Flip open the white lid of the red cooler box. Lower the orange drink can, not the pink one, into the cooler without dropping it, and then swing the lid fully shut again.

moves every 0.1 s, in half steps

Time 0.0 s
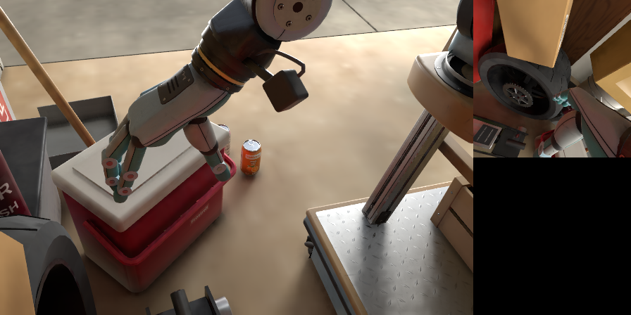C544 R481589333500600500403500474096t515488623i521606624m504606625r487607622l472604602e551454357

R502498501
hold
Re495500513
Re491500522
Re488500530
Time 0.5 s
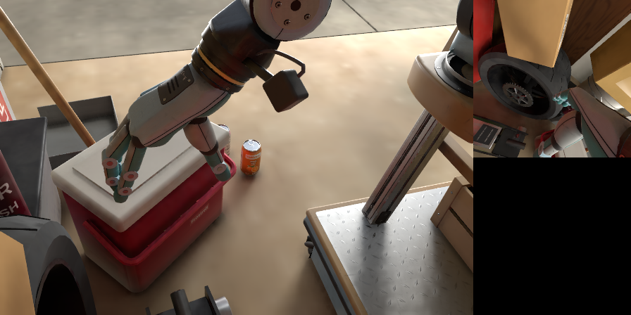C544 R481589333500600500403500474096t515488623i521606624m504606625r487607622l472604602e551454358

Re488500530
Re488500530
R494506509504504502500t500503501i500497501m500497500r500497500l500498501
R481520525509508504500t500504501i500495501m500495500r500495500l500497502
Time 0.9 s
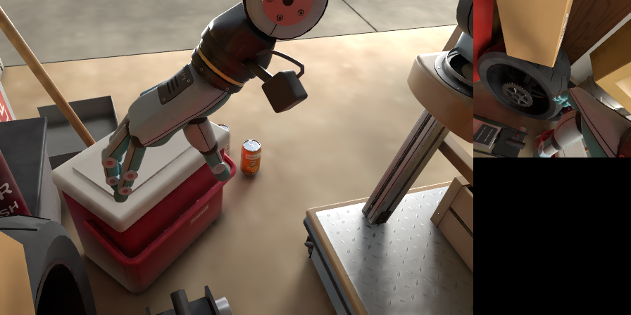C544 R481589333500600500403500474096t515489623i521605624m504606625r487606622l472604603e549454362

R464540546519516508500t500505501m500495500r500495500
R451560568527524509500t500505501i500496501m500498500l500498501
R441576588533534514500t500513502i500493501m500496500
R436586606539542516500t500499500i500500499m500499500
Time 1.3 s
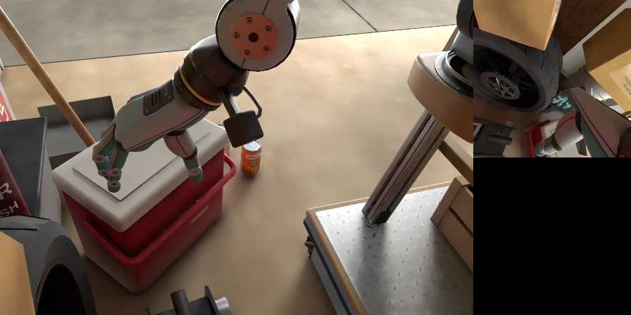C544 R473599344496599514401498488083t515500626i521596626m504599625r487601622l472600604e541459355

R437594617542548519500t500497499i500502499
R448600623540552523500t500494499
R463604629537554526500
R483606633534552529500
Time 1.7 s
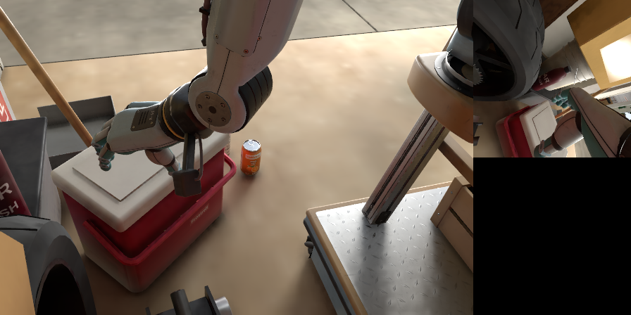C544 R465614364493593535402487514091t515493625i521600625m504600625r487601622l472600604e525475340

R503606635528550531500e387648450
R524602637522548535500
R545600635517542539500
R566596630512536544500
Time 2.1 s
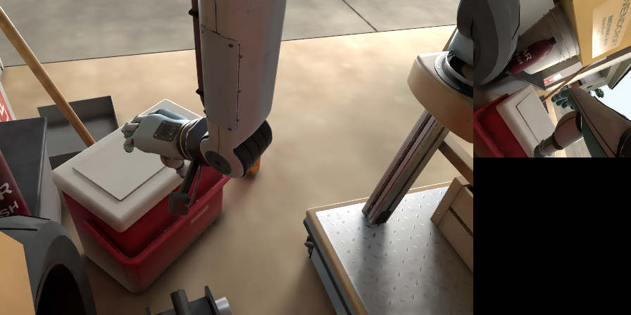C544 R468630385487587548412467535091t515493625i521600625m504600625r487601622l472600604e508497334

R586592623509530547500
R596586619506522550500
R604584616505514552500
R609586615504506554500
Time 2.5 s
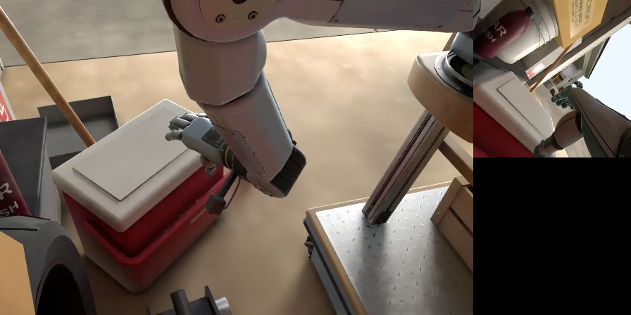C544 R482644404471579554429445543091t515493625i521600625m504600625r487601622l472600604e494528334

R608588617505500556500
R604588622507492557500
R593588626510488556500
R584588629511484552500
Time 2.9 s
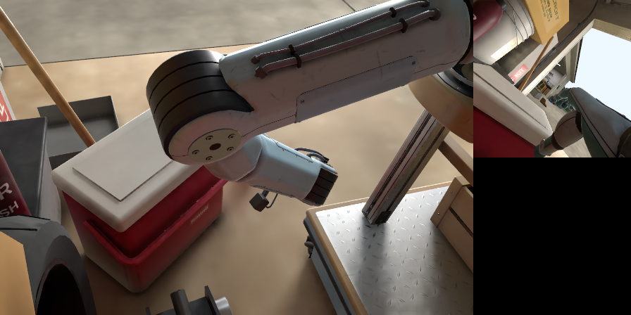C544 R494655421451567556445426539091t515493625i521600625m504600625r487601622l472600604e489571343

R562584624511482548500e544724626
R535576616510482539500e545674624
R504564597510486530500e535616611
R481550574e522564584
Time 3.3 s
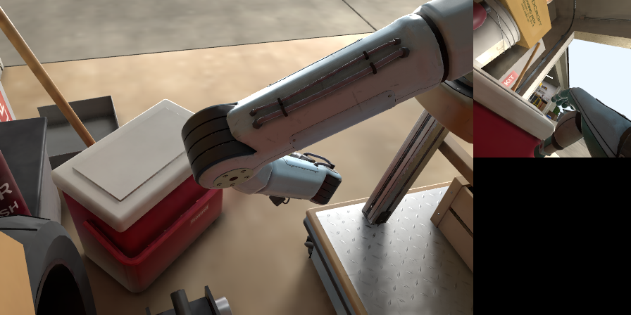C544 R500668440431549553461413530091t515493625i521600625m504600625r487601622l472600604e496601362

R472534549e510528556
R478518528501498503500
hold
hold
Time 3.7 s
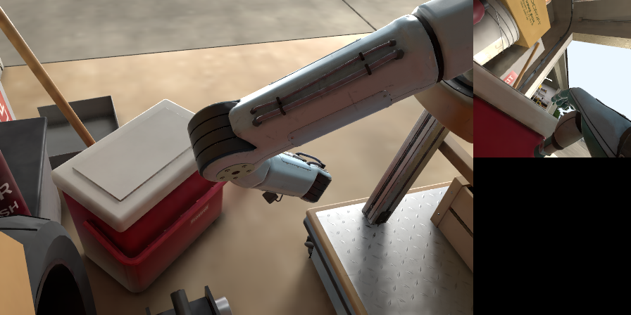C544 R497672445429547553463412528091t515493625i521600625m504600625r487601622l472600604e497605368

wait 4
R501496498
R501494498
hold
hold
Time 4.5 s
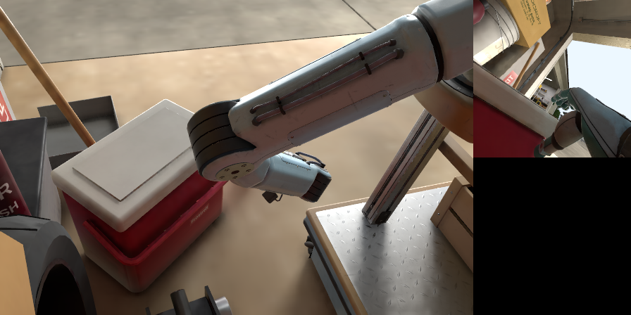C544 R497671445429547553462412528091t515493625i521600625m504600625r487601622l472600604e497605368

hold
hold
R496498498
R493500497
R489500495e501500487
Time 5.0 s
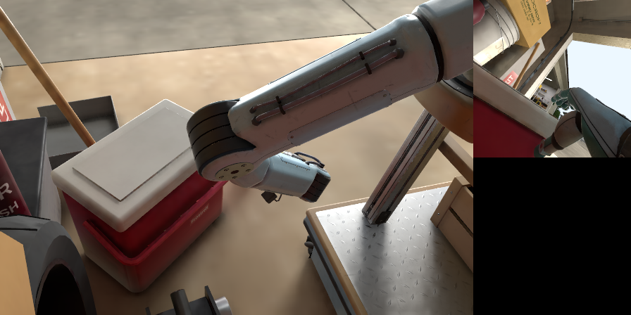C544 R496671445429547553463412528091t515493625i521600625m504600625r487601622l472600604e497604368

R486500497e505504478
R484498496e506506468
R484498496e506506468
R486498498e505504476
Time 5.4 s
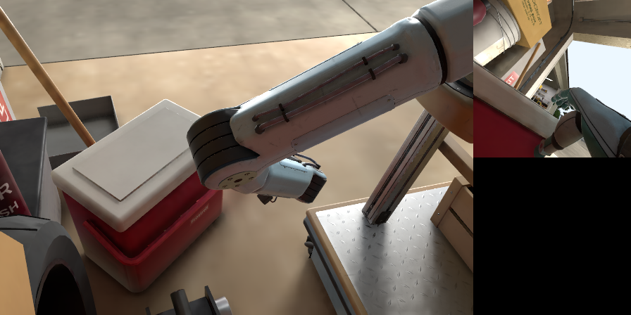C544 R494672444429547553462412528091t515493625i521600625m504600625r487601622l472600604e497605364

R488498502
R489496506
R488496508
R485496509
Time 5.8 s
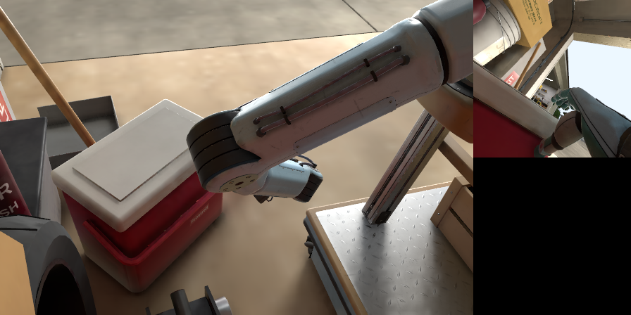C544 R492671445429547553462412528091t515493625i521600625m504600625r487601622l472600604e497605363

R485498509
R488498508
R490498509
R490498509
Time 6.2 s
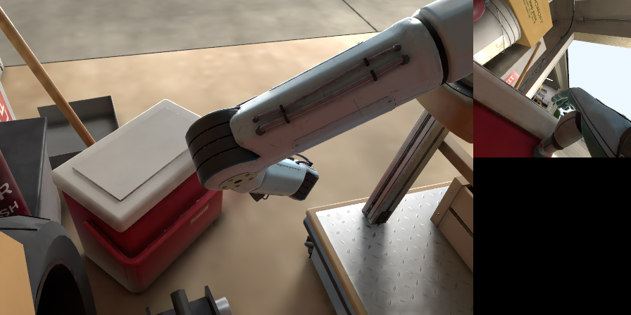C544 R490672446429547553462412528092t515493625i521600625m504600625r487601622l472600604e497604363

R490498509
R490498509e503502497
R503498499t500502500e502502501
Rt500504500
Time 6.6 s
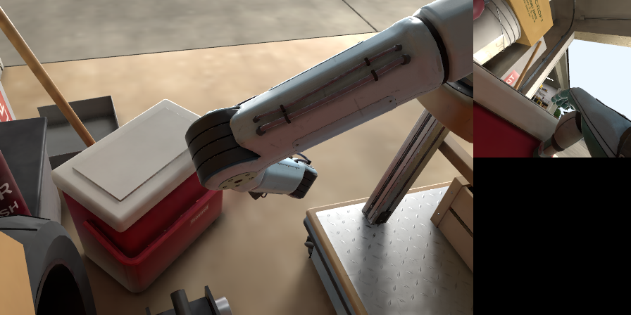C544 R489671447430548553462412529094t515491624i521600625m504600625r487601622l472600604e497604363

Rt500505501
Rt500504501
hold
Rt500504501
R502492501t500506500i500496500m500496500r500497500l500501499
R502482501t500509500i500492500m500493500r500493500l500499501e502498486
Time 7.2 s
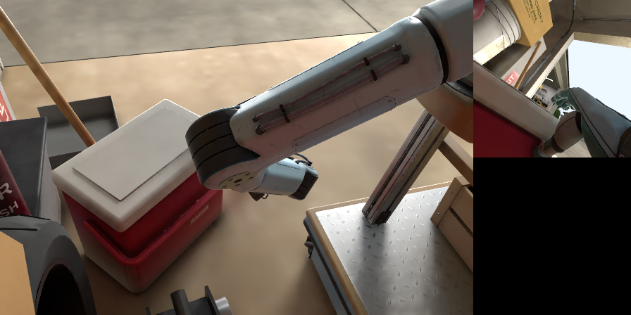C544 R490672447429547553462412529092t515493624i521599625m504600625r487601622l472600604e497604364

R501468503t500511500i500490500m500490500r500491500l500496502e504498469
R498456504t500508501i500495500m500495500r500495500l500495503e502492462
R492446510t500502500i500496500m500495500r500495500l501494503e494482472
R484442517t500507501m500499500r500493500l501493503
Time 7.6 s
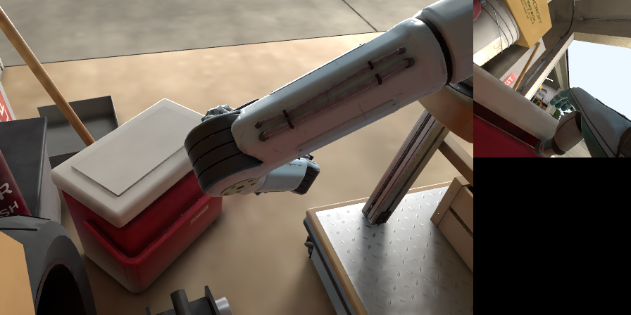C544 R490666447429547553462412529077t516498624i521589625m504590625r488592622l472596607e497603359

R479442520t500520501i500492500m500497500l501492502
R478446517t501533499i500486500m500495500
R485458511t501534497i500486500m500493500
R491474505t499493499i500507500m500501500r500502500l500500501
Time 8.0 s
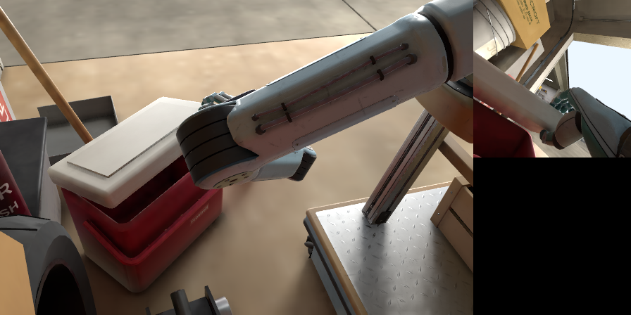C544 R487658450429547553462412528045t516521624i521579626m504585625r488586622l473588609e495598358

Rt499482500i500510500m500503500
Rt500480499i500510499r500502500
R500496500t500488499i500503500l500502500
hold
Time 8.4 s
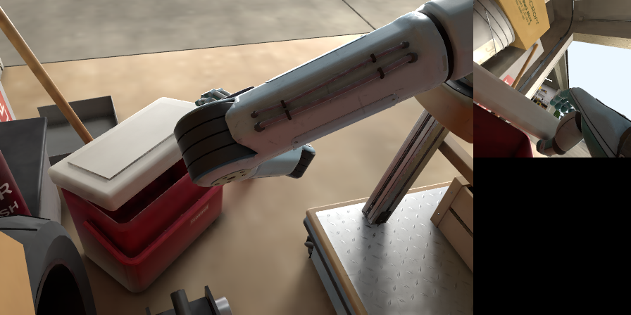C544 R486657450429547553462412528073t515500624i521589625m504587625r488588622l473589609e494597358

Rt500499500i500498500
Rt500503500
Rt500502501i500498500m500497500r500497500l499499500
Rt500503501i500495500m500495500r500495500l499498500
Ri500495500m500495500r500495500l499499499
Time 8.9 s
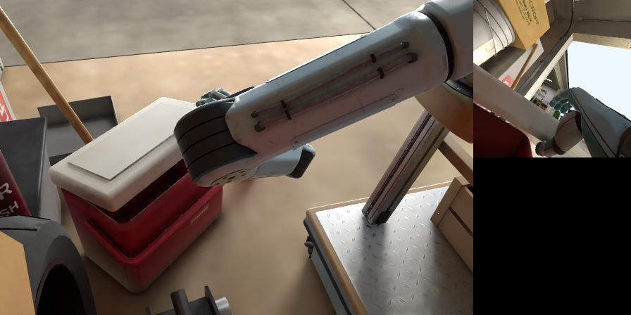C544 R486657450429547553463412528072t515498624i521586625m504585625r488585622l473585610e494597358

Rt500502500i500495500m500495500r500495500l499501499
Ri500495500m500495500r500495500l499503498
Ri500495500m500495500r500495500l499503498
Ri500495500m500495500r500495500l499508498
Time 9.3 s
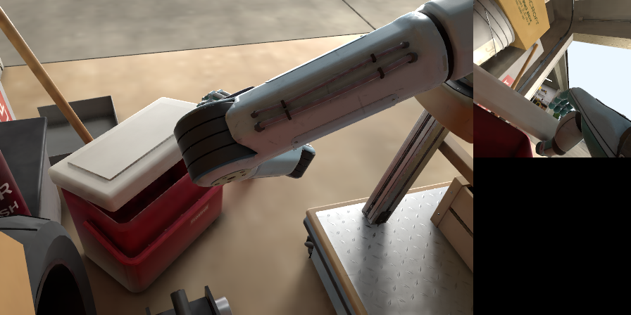C544 R486657450429547553463412528064t515499624i521578625m504578625r488578622l473583611e494597358

Ri500495500m500495500r500495500
Ri500495500m500495500r500495500
Ri500495500m500495500r500495500l500502499
Ri500495500m500495500r500495500
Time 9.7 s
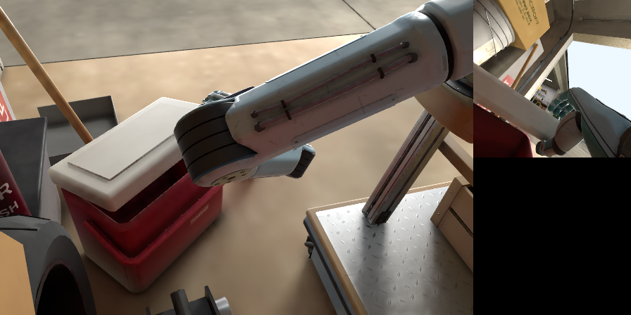C544 R486657450429547553463412528057t515499624i521572625m504571625r488572622l472590609e494597358

Ri500495500m500495500r500495500
Ri500495500m500495500r500495500
Ri500495500m500495500r500495500
Ri500495500m500495500r500495500
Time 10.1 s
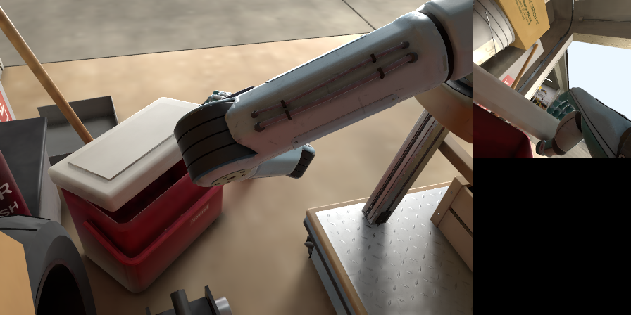C544 R486657450429547553463412528052t515499624i521566625m504566625r488566622l472590609e494597358

Ri500495500m500495500r500495500
Ri500495500m500495500r500495500
Ri500495500m500495500r500495500
Ri500495500m500499500r500495500
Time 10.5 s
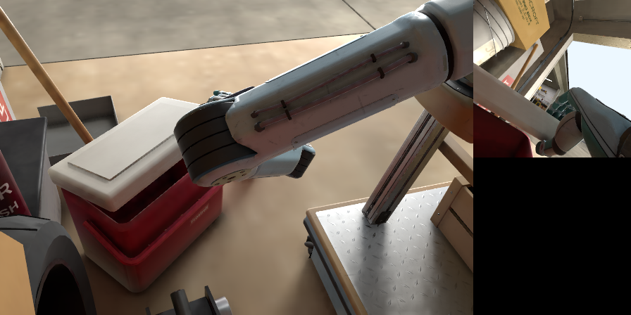C544 R486657450429547553463412528047t515499624i521561626m504560626r488560622l472590609e494597358

Rt500509501i500497499m500498499r500495500l500498501
Rt501522501i500493497m500496498r500497499l500497501
Rt501533499i499488495m500493497r500495498
Rt502535497i499486494m500492496r501494498l501499500
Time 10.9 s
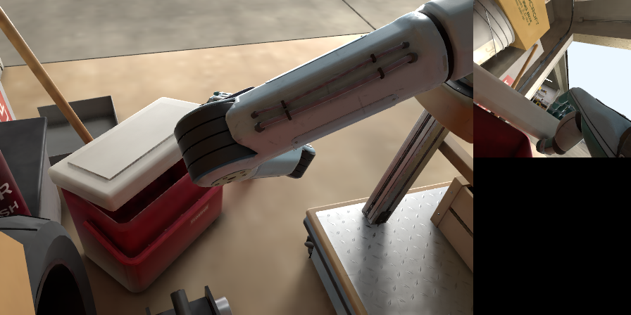C544 R486657450429547553463412528043t515502624i521560625m504560626r487560623l472587610e494597358

Rt502532497r501493497l501500500
Rt501530498m501491496
Ri499484494l500499500
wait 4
R501498503
hold
hold
R503498499498502499500
R506498496498504499500
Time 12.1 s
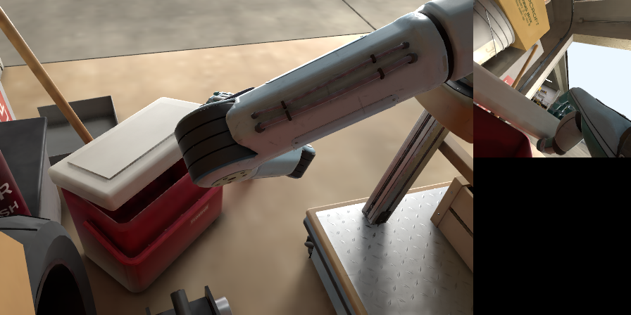C544 R486657450429546553463411528042t515503624i520560625m504561626r487560622l472587609e494597358

R512498492498506499500
R519498486498508499500
R525498480498512499500
R529498475498514499500
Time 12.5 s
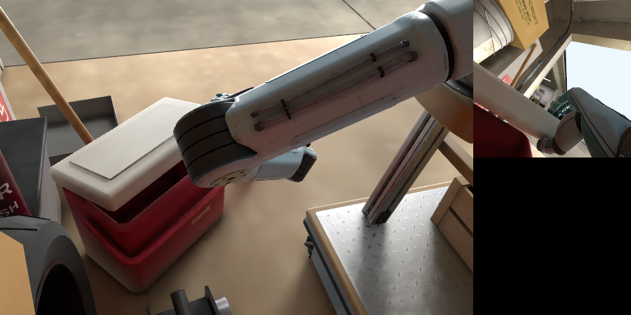C544 R488657449431546556464411529042t515503624i520561625m504561626r487560623l472587609e494596357

R530498473498514499500
R529496471498514499500
R527496472496514498500
R523496475496512498500
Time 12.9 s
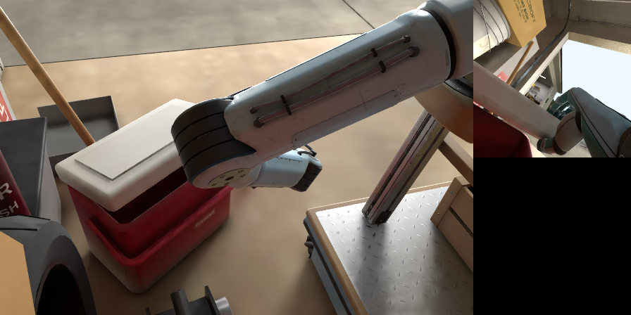C544 R492657445435546561466411531042t514503624i520560625m504561626r487560623l472587609e493594355

R519496480496510498500
R515496484498508499500
R509496489
hold
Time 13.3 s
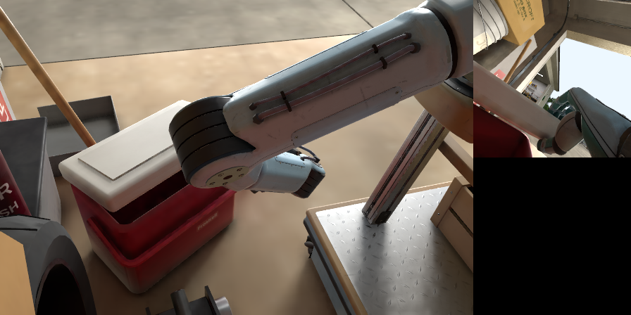C544 R494657443438546563467411532042t514503624i520560625m504561626r487560623l472587609e493592354

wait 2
Rt501522499i500488496m500493497r501494497
Rt500507500i500496499m500498499r500498499
Rt500499500i500501500m500501500r500501500
R498490499l500501500
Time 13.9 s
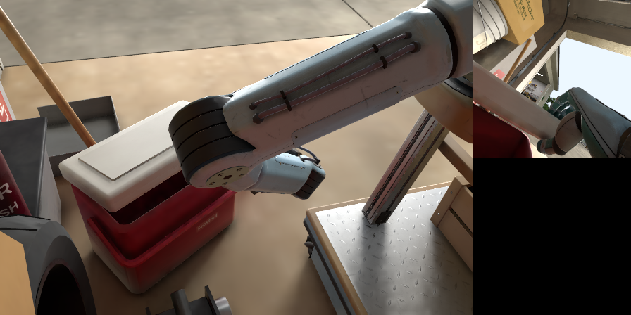C544 R495657443438546564468411533046t514501624i520562626m504563626r487562623l472587609e493592354

R481452510498498499500t500499500l501499500
R459408522i500501500m500501500r500501500l500501500
R429374532t501498500i500503500m500503500r500503500
R404362539498498499500t501495500i500508500m500508500r500505499l500505499
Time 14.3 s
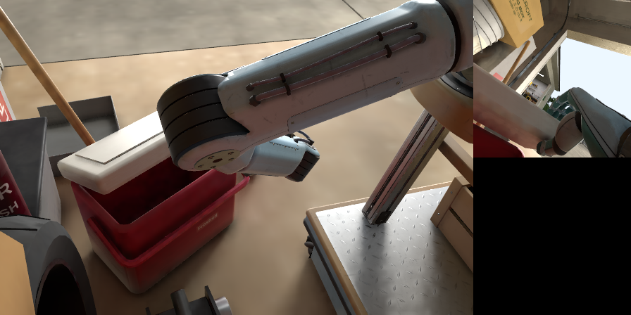C544 R488645446438547563467412533051t513498624i520564626m504565626r487564623l472588609e490584353

R384370541495500496500t502493500i500514500m500514500r500509499l500508497
R370382544492500493500t503492500i501519500m500516500r500514500l500511496
R359400549489500489500t503492499i501521500m500518500r500518500l500510495
R353414555487500488500t503494498i501518499m500519499r500523500l500510495
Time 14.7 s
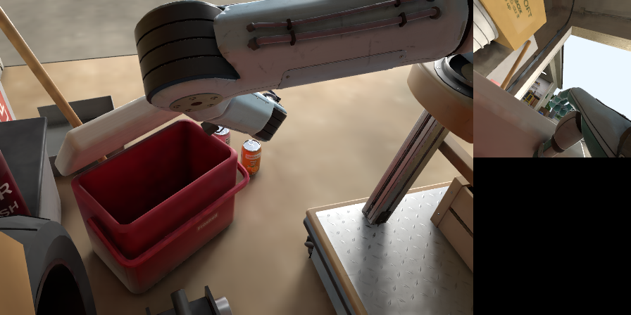C544 R471629452439551561464414536082t515486622i521584626m504582626r487578622l472597606e485561352

R357430561487500488500i500515499m500517499r500520499
R366444564489500489500t501501500m500511500r500515499
R388460563491500490500t503503501i500505500m500505500e496444537
R411474559493500491500t503504501m500502500e496464537
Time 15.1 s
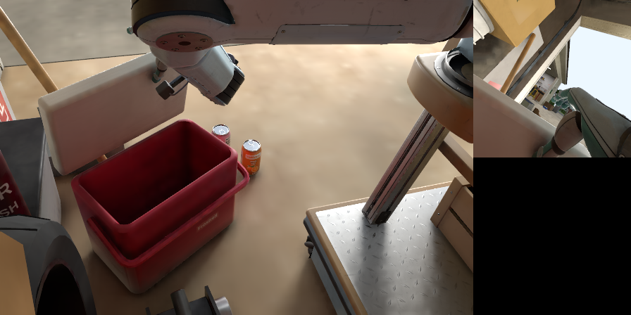C544 R448620463443559557458419542096t517484621i521600625m504600626r487600621l472604602e484545358

R437484548t500504501
R458492535497500497500t498504501
R476494521
R489496511t498501501
